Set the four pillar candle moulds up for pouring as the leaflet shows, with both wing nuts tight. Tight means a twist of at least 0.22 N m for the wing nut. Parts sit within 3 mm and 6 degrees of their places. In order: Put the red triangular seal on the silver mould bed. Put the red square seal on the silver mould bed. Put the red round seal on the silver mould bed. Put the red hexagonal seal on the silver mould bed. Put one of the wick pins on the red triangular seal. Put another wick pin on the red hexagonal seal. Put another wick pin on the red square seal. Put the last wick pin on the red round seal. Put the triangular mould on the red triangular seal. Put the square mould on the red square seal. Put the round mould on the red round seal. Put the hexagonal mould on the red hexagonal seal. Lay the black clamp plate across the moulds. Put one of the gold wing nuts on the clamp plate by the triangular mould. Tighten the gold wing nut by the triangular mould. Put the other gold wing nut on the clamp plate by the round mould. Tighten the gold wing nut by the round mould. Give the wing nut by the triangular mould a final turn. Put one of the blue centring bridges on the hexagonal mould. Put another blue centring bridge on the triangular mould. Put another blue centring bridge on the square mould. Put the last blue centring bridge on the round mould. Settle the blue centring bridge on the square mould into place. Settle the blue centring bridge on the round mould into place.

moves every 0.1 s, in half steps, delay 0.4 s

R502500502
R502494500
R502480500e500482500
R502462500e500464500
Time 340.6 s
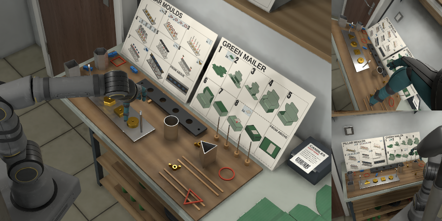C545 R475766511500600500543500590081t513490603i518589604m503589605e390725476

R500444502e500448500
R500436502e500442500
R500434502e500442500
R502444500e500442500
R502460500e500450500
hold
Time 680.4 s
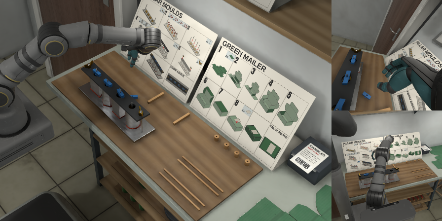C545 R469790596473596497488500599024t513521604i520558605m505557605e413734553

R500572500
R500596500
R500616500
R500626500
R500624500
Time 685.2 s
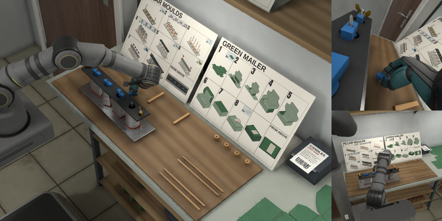C545 R469829596473596497488500599008t513529604i520550605m505549605e421747554

hold
R508480487500506500500
R516458474502514500500
R526428456502526500500
R530408442502536500500
R529396434502544500500
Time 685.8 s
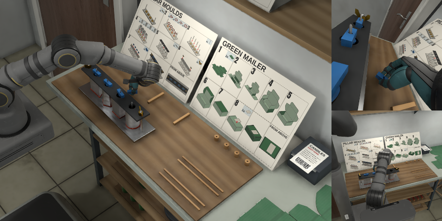C545 R469827596473596497488500599008t513529604i520550605m505549605e421746554

R526394431504550501500
R520396430504552501500
R513400431504554499500e439432478
R505414434502554498500e436436481
R499432435502554498500
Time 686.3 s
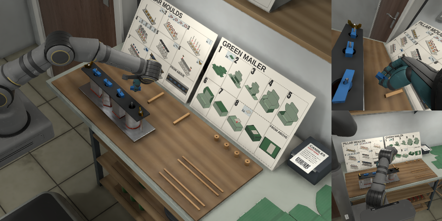C545 R474812586473596504509499600008t513529604i520550605m505549605e415736547

R495456434502554498500
R489476431502552498500
R483496430502550498500
R477512431502546498500
R476520437500538498500
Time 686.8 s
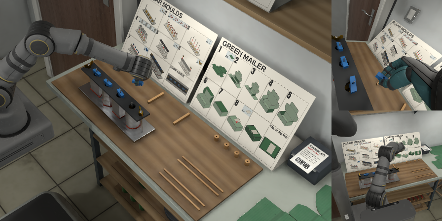C545 R475795574477596515544496590008t513529604i520550605m505549605e403724543

R476522447500530500500
R483516465500518500500
hold
hold
hold
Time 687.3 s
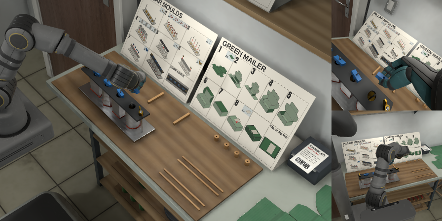C545 R472795561485596523570494572008t513529604i520550605m506549605e393718540

hold
hold
R500504500
R500510500502500500500
R500514500502498500500
R500516500502498500500
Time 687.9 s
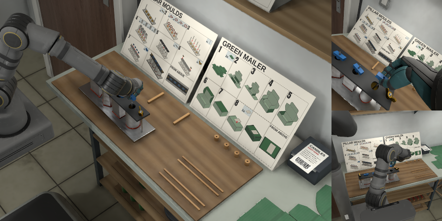C545 R470797557486596524574494567008t513529604i520550605m506549605e392717540

R502516500502498500500t501507498i500497499
R502516500
R502514500
R500514500
R500512502
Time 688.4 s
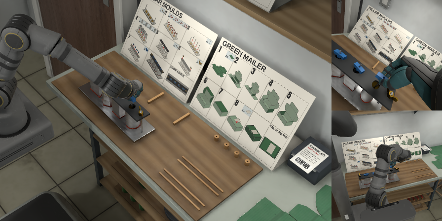C545 R470800557486596524573494568008t513529604i520550605m506549605e394718539

R500512502
R500514502
R500514502
R499514504
R501514504
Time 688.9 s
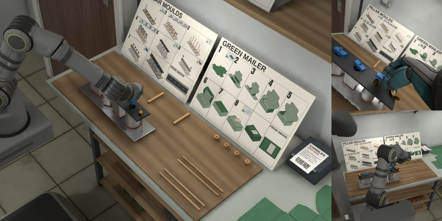C545 R470802557486596525573493568008t514529604i520550605m506549605e395719539

R501514506
R499516506
R499516506
R499516504
R500514502
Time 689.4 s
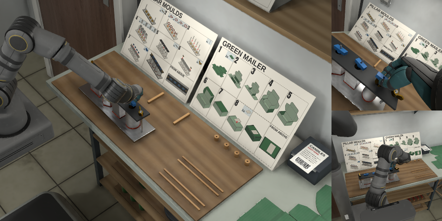C545 R470805558486596525573493568008t514529604i520550605m506549605e396719539

R500514500
R500512500
hold
R502506502
hold
